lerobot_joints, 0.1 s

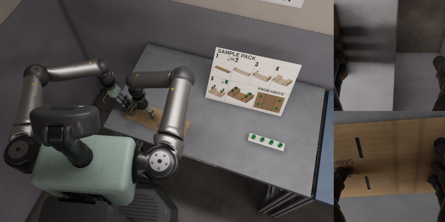R joints 94 12 -123 92 -57 3 99, 503 -48 20, 0 2 -100, 32 95 2, 115, tips 0 -68 145, 23 66 147, 0 65 146, -23 65 146. L joints 90 18 -113 83 -67 3 45, 558 107 37, 0 1 -100, 33 94 1, 124, tips 0 72 145, 23 -70 147, 0 -70 147, -23 -70 147. Torso joints 804. Base. Camera -191 -325 1348, 47 9 -88, 10 -99 -5
{"right_j1.pos": 94.2, "right_j2.pos": 12.1, "right_j3.pos": -122.5, "right_j4.pos": 92.3, "right_j5.pos": -57.1, "right_j6.pos": 2.7, "right_j7.pos": 98.6, "right_grip.pos": 91, "right_thumb_x.pos": 0.0, "right_thumb_y.pos": -67.7, "right_thumb_z.pos": 145.1, "right_index_x.pos": 23.0, "right_index_y.pos": 66.0, "right_index_z.pos": 146.6, "right_middle_x.pos": 0.0, "right_middle_y.pos": 65.0, "right_middle_z.pos": 146.4, "right_ring_x.pos": -23.0, "right_ring_y.pos": 64.9, "right_ring_z.pos": 146.4, "left_j1.pos": 90.1, "left_j2.pos": 18.4, "left_j3.pos": -113.3, "left_j4.pos": 82.5, "left_j5.pos": -67.4, "left_j6.pos": 2.8, "left_j7.pos": 45.4, "left_grip.pos": 98, "left_thumb_x.pos": 0.0, "left_thumb_y.pos": 71.6, "left_thumb_z.pos": 144.7, "left_index_x.pos": 23.0, "left_index_y.pos": -70.4, "left_index_z.pos": 146.5, "left_middle_x.pos": 0.0, "left_middle_y.pos": -69.7, "left_middle_z.pos": 146.6, "left_ring_x.pos": -23.0, "left_ring_y.pos": -70.5, "left_ring_z.pos": 146.9, "t1.pos": 804.3, "forward.pos": 0.0, "left.pos": 0.0, "turn_left.pos": 0.0}

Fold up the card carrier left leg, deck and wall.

{"right_j1.pos": 93.4, "right_j2.pos": 20.0, "right_j3.pos": -123.0, "right_j4.pos": 98.3, "right_j5.pos": -48.7, "right_j6.pos": -1.7, "right_j7.pos": 95.6, "right_grip.pos": 78, "right_thumb_x.pos": 0.0, "right_thumb_y.pos": -59.8, "right_thumb_z.pos": 147.0, "right_index_x.pos": 23.0, "right_index_y.pos": 65.8, "right_index_z.pos": 146.6, "right_middle_x.pos": 0.0, "right_middle_y.pos": 64.1, "right_middle_z.pos": 146.9, "right_ring_x.pos": -23.0, "right_ring_y.pos": 64.0, "right_ring_z.pos": 146.9, "left_j1.pos": 89.7, "left_j2.pos": 17.3, "left_j3.pos": -113.1, "left_j4.pos": 82.2, "left_j5.pos": -67.4, "left_j6.pos": 2.7, "left_j7.pos": 46.2, "left_grip.pos": 99, "left_thumb_x.pos": 0.0, "left_thumb_y.pos": 71.8, "left_thumb_z.pos": 144.6, "left_index_x.pos": 23.0, "left_index_y.pos": -75.1, "left_index_z.pos": 144.9, "left_middle_x.pos": 0.0, "left_middle_y.pos": -70.3, "left_middle_z.pos": 146.9, "left_ring_x.pos": -23.0, "left_ring_y.pos": -74.5, "left_ring_z.pos": 145.0, "t1.pos": 805.3, "forward.pos": 0.0, "left.pos": 0.0, "turn_left.pos": 0.0}
